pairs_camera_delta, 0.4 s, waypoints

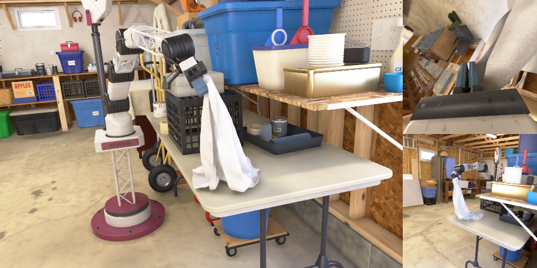R 4 -142 1034, 45 82 -36, 18 31 93, 3. Camera 1270, -6 -96 -27

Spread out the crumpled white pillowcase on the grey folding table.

position x=-29 y=-40 z=-2 rotation rx=-4.1 ry=-10.2 rz=+6.5 grip=-1
